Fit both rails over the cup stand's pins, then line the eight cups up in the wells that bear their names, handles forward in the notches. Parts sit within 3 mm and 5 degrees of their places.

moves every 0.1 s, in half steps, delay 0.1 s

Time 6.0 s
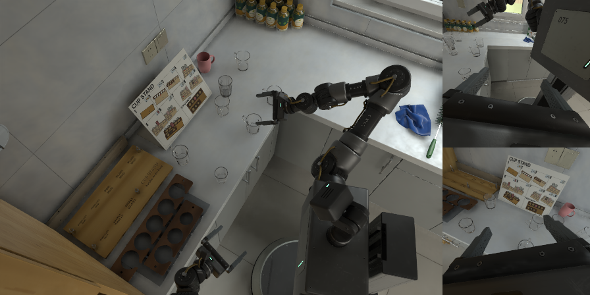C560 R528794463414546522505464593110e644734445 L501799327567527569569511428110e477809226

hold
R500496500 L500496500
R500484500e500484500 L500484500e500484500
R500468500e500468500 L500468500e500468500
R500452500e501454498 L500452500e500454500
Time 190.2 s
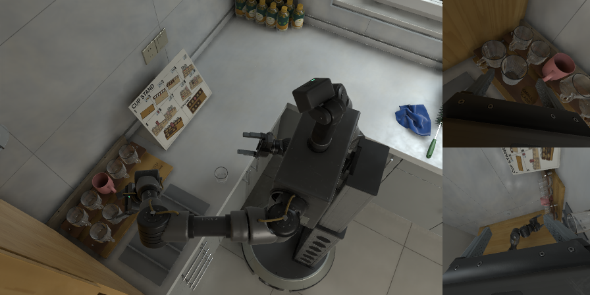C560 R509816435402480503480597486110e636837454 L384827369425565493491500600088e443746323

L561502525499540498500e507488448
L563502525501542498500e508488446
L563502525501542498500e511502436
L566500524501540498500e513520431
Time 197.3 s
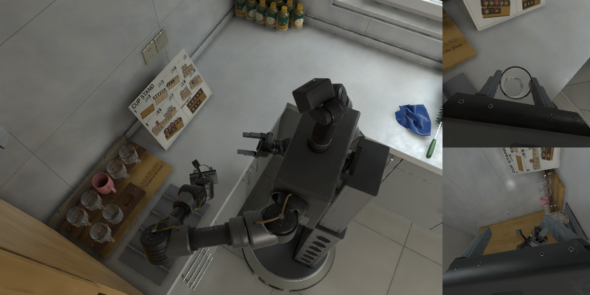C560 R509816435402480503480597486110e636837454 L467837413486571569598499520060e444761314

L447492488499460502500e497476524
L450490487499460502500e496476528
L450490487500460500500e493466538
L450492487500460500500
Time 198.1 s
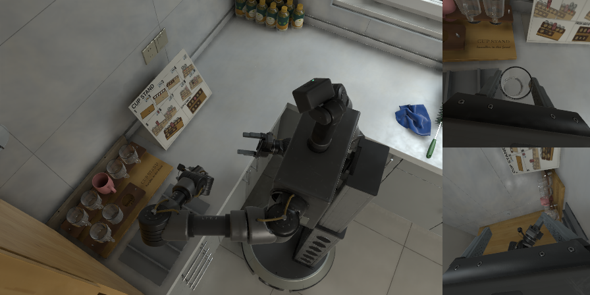C560 R509816435402480503480597486110e636837453 L446834407451570552572499569060e443749328

L450490485498460499500
L451490483498458501500e515466580
L451490481499458502500e517470576
L451490481499458502500
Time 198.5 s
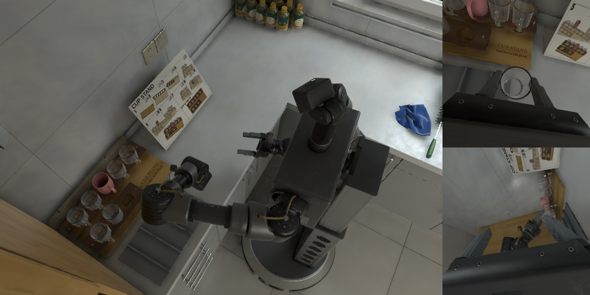C560 R509816435402480503480597486110e636837453 L436832404439571536551499586060e445742342

L453490482498460499500
L453492482498460499500
L453492482498458499500
L455492482498460499500e515484540
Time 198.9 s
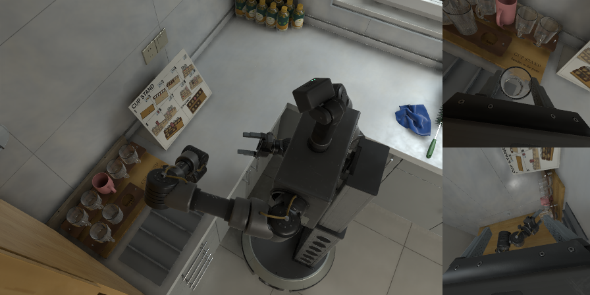C560 R509816435402480503480597486110e636837453 L426830401432571518524499597060e447739352

L455492482500460500500e518478543
L455490482499460502500e516486538
L458490481499460502500e512498531
L462492482500462500500e512496529
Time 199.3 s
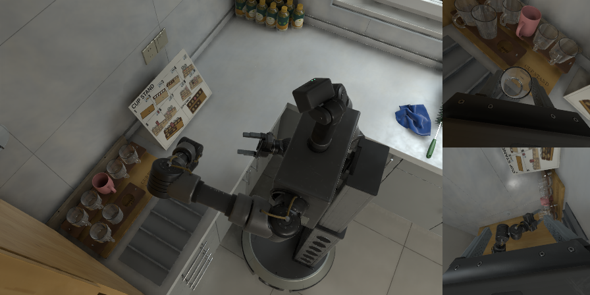C560 R510816435402480503480597486110e637837454 L416828397429571495492500600060e450736361

L467494486500468500500e514492529
L474492490500474500500e511496524
L481492492500482500500e506500514
L487496494500488500500
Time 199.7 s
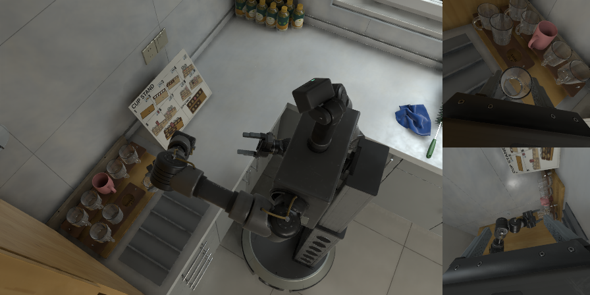C560 R509816435402480503480597486110e637837454 L410827394432571481473500596060e452736365

L493498496
hold
hold
hold
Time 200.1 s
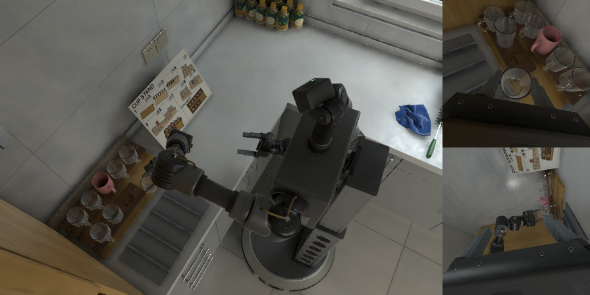C560 R509816435402480503480597486110e637837454 L408827393433571478468500595060e453736366

L483500495
L462502488
L437504479
L420504474
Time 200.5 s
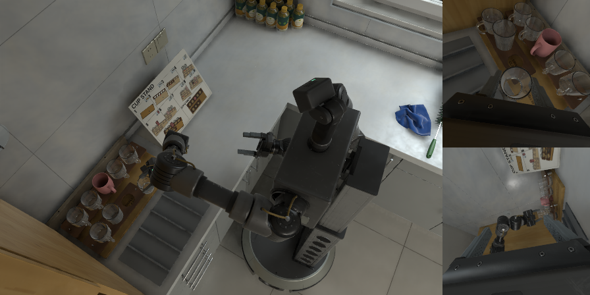C560 R510816435402480503480597486110e637837454 L403827392433571477468500595060e452736364

L409506470e479530458
L405510469e476548449
L420526474e479562460
L444542479e485564474
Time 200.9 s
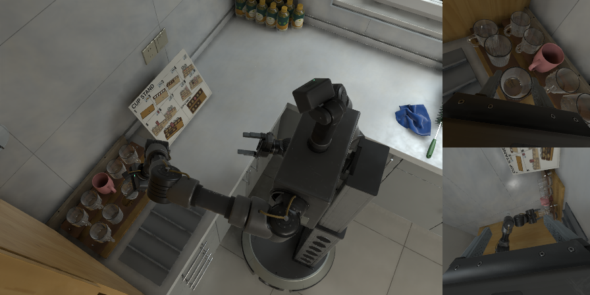C560 R509816435402480503480597486110e637837454 L383830385433571477468500595060e447745355

L472548489499502502500e493556488
L490544497e497550491
L499538502
L500536500
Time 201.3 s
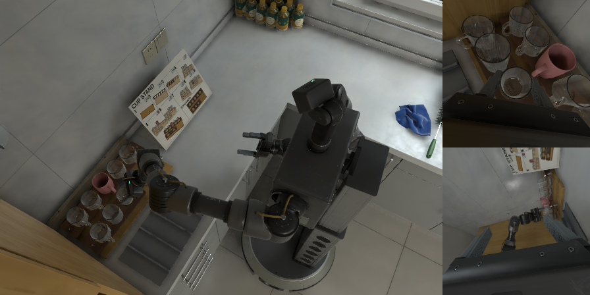C560 R509816435402480503480597486110e636838453 L380838384433571477468500595060e446754353

L501534498
L502528501
L502516501
hold
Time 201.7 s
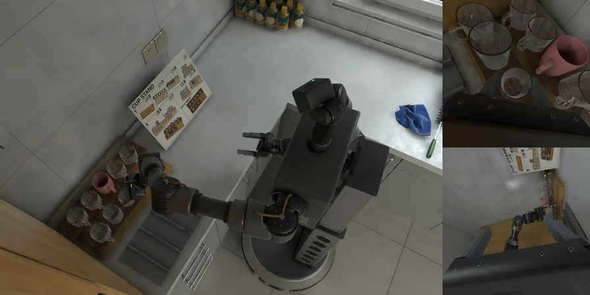C560 R509816435402480503480597486110e636837454 L379845384433571478468500595060e447759354

hold
hold
L502502501
L504504499
L504506499
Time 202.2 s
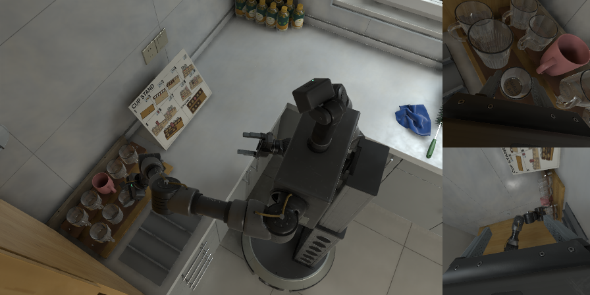C560 R509816435402480503480597486110e636837454 L380845384433571478468500595060e447760354

L502508501
L500508500
L500506500500500500515
L500502500500500500512
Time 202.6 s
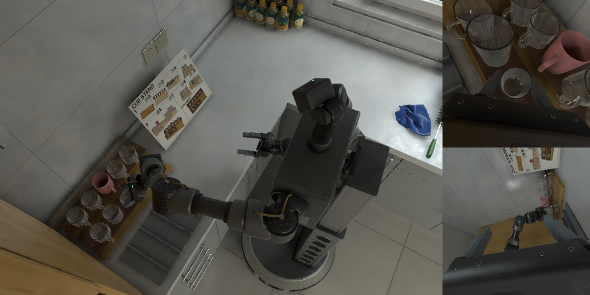C560 R509816435402480503480597486110e636837454 L380847384433570478468500595060e447761354

hold
hold
hold
hold
L508488502
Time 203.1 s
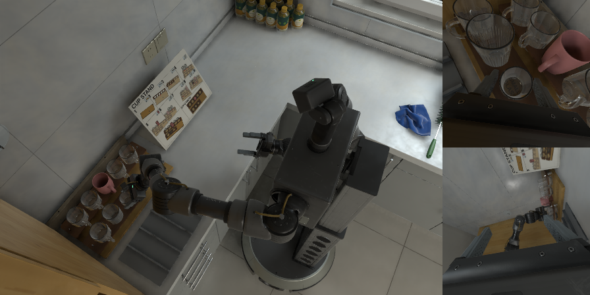C560 R509816435402480503480597486110e636837454 L380847384433571477468500595072e447762354

L517478505
L523468507
L529464509500500500538
L537448509
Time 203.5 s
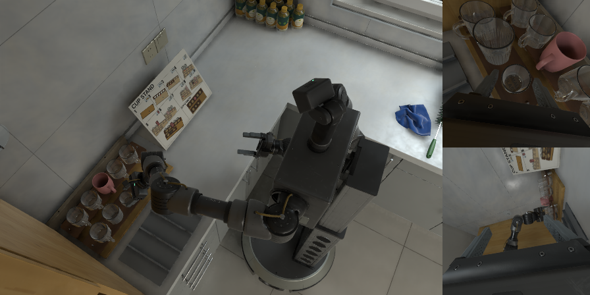C560 R509816435402480503480597486110e636837454 L384842385433571478469500595072e446757353

L548434508
L554420500e499432496
L559414491e508404502
L557414484e517388507
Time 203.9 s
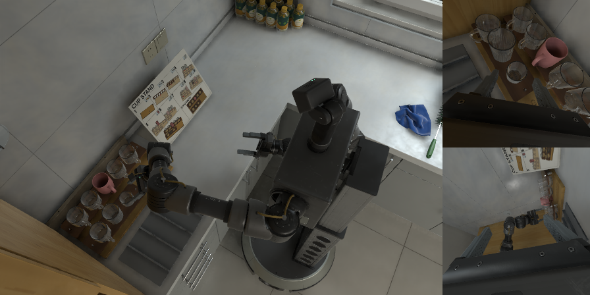C560 R509816435402480503480597486110e636837454 L393829386432570478469499595072e446749352

L554418481e524388509
L546428480e530394511
L539442482e531412514
L527460485e523442507
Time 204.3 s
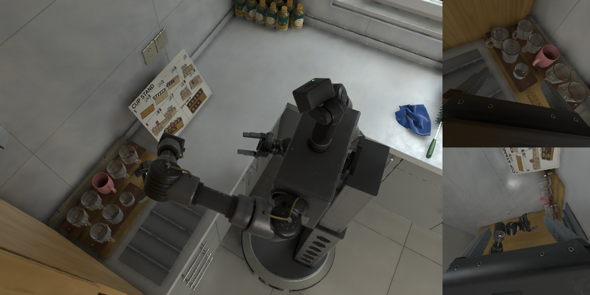C560 R510816435402480503480597486110e636837454 L404813382432570478469499595110e450727353

L517472491
L507486496
L502494499
hold
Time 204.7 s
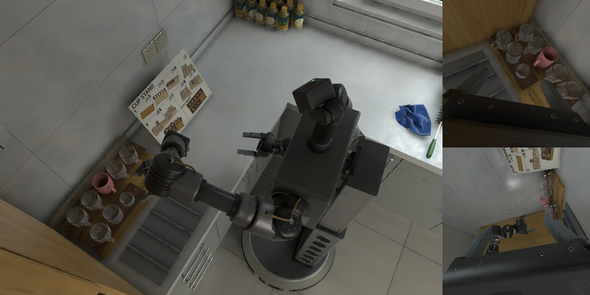C560 R509816435402480503480597486110e636837454 L407808381433570478469500595110e453718353

hold
hold
hold
hold
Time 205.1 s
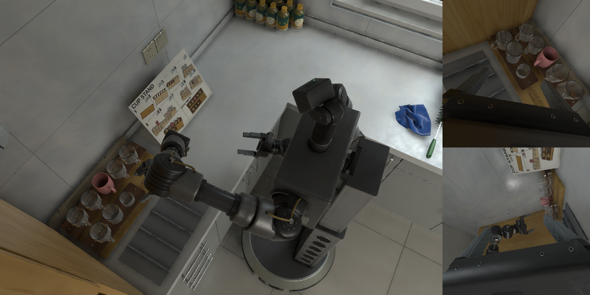C560 R509816435402480503480597486110e636837454 L407808381433570478468500595110e453718353

hold
hold
hold
hold
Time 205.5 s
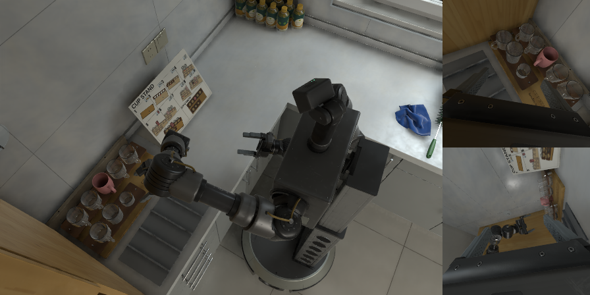C560 R509816435402480503480597486110e636837454 L407808381433571478468500595110e453718353

done
